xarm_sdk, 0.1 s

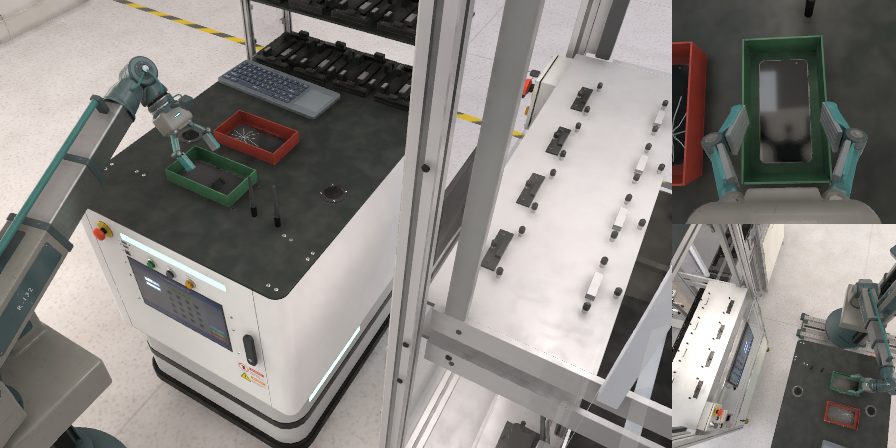R 59 681 67, 66 0 -75, 0 -100 0, 78. Base. Camera 916 -107 954, -37 60 -71, 85 52 -1
arm.set_servo_cartesian([59.4, 681.0, 67.3, -179.7, -41.4, -0.1])
arm.set_gripper_position(687)
base.move(0.0, 0.0, 0.0)

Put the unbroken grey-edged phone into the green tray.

arm.set_servo_cartesian([60.7, 684.6, 127.6, -179.1, -43.2, 0.3])
arm.set_gripper_position(843)
base.move(-0.1, 0.0, 0.0)
